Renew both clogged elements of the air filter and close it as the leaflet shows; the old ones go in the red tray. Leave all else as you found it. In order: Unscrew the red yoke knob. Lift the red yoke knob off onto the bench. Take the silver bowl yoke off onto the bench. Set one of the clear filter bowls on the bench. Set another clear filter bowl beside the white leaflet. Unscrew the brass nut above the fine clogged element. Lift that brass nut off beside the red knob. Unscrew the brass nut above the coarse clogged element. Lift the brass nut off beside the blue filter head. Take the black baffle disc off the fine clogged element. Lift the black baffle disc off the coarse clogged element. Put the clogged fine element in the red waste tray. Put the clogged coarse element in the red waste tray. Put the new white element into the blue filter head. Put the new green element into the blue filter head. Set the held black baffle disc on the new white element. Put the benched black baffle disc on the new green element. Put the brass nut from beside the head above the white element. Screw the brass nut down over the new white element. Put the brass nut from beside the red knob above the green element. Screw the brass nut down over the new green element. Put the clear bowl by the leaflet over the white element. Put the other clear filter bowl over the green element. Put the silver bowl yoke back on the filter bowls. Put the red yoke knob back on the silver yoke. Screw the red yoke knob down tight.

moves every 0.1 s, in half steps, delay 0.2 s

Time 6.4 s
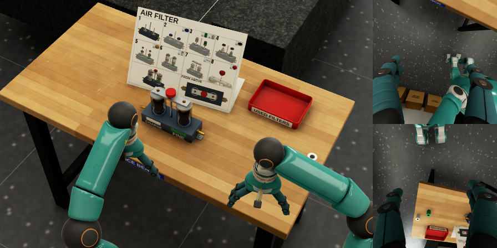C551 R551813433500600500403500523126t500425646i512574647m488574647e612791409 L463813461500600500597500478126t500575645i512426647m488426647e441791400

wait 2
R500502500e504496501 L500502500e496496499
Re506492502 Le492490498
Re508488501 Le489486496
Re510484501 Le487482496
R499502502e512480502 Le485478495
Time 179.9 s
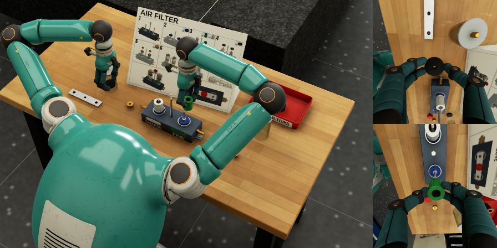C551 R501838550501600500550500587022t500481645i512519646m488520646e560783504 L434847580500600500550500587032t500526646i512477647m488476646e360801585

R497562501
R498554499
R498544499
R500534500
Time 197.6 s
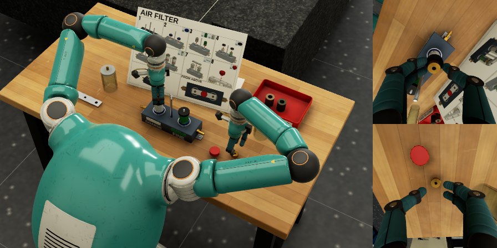C551 R544865522500600500550500587033t500475645i512525647m488524647e581801457 L478848564500600500472500596021t500519646i512481647m488481646e410795595

L500500500500546500500t500485495i500511497m500511497
L502500501500594500500t500471485i500523491m500522491e505516506
L502500501500616500500t500463477i500530486m500529486
L503500499500620500500i500528486
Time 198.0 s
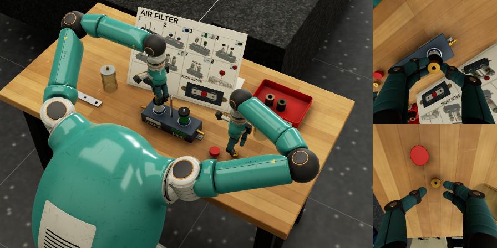C551 R544865522500600500550500587033t500475645i512525647m488524647e581801457 L478848564501600500474500597016t500517645i512484646m488484646e410796596

L503498499500622500500t500466478i500526487
L503498499500622500500t500467479e509520505
L501500496500620500500t500467480i500524488m500527487
L501500496500620500500t500475487i500519492m500521491
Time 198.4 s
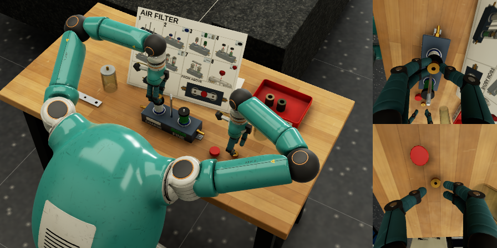C551 R544865522500600500550500587033t500475645i512525647m488524647e581801457 L478848564500600499559500581013t500515644i512486645m488485645e412802597

L499500496500622500500t500491497i500507498m500507498
L499498497500614500500t500501500i500499500m500499500
L499500497500572500500t500502500i500498500m500498500
L500500500500518500500t500502500i500497500m500497500
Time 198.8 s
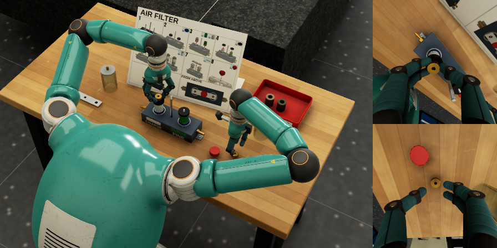C551 R544865522500600500550500587033t500475645i512525647m488524647e581801457 L478848564500600499600500505015t500516645i512485646m488484646e414807598

L500500500500454500500t500503500i500497500m500496500e492484498
L499500502500404500500t500506500i500493500m500493500
L497498501500384500500t500506500i500493500
L497498501500380500500
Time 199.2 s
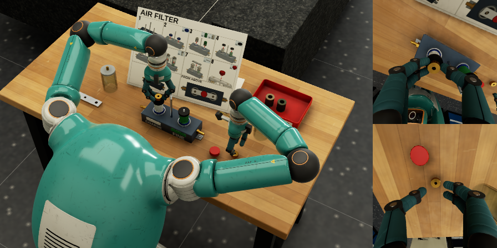C551 R544865522500600500550500587033t500475645i512525647m488524647e581801457 L478848564500600499600500509022t500520645i512482646m488480646e413805598

L499500502500378500500m500499501
L499502502500378500500e490472493
L500500500500380500500
L498498499500380500500t500497501i500503501m500504500
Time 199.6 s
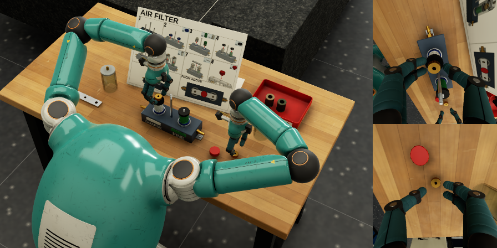C551 R544865522500600500550500587033t500475645i512525647m488524647e581801457 L478848564500600499556500583033t500525645i512475646m488475646e411800597

L498500499500380500500t500489501i500511501m500511500
L498500499500388500500m500506499
L498500499500430500500t500494500i500506500m500506500
L500500500500482500500t500494497i500504498m500505498
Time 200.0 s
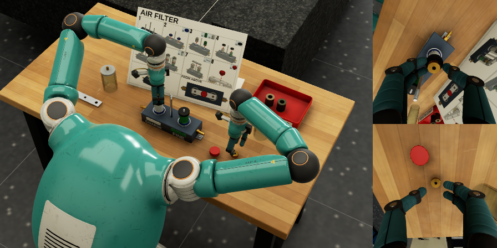C551 R544865522500600500550500587033t500475645i512525647m488524647e581801457 L478848564501600500471500596022t500519646i512480647m488481647e410795595

L502500501500546500500t500483492i500512495m500513495
L502500501500594500500t500475487i500519492m500520492e503512505
L503498499500616500500t500479489i500516493m500517493
L503498497500620500500t500481491i500514494m500515494
